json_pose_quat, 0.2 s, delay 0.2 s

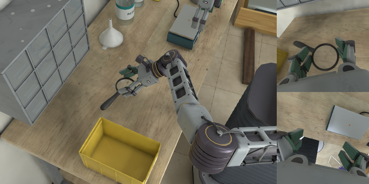R 516 -127 1092, 0 0 -100, 0 -100 0, 112. L 703 213 951, 72 32 -61, 40 -92 0, 82. Camera 390 833 1920, 21 -52 -83, -91 -42 4
{"right": {"position": [0.516, -0.127, 1.092], "rotation": [0.001, -1.000, 0.000, -0.001], "gripper": 0.112}, "left": {"position": [0.703, 0.213, 0.951], "rotation": [0.091, -0.879, -0.182, -0.430], "gripper": 0.082}}

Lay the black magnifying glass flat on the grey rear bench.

{"right": {"position": [0.516, -0.132, 1.092], "rotation": [-0.001, -1.000, 0.001, 0.000]}, "left": {"position": [0.626, 0.160, 0.958], "rotation": [0.068, -0.889, -0.133, -0.432], "gripper": 0.072}}
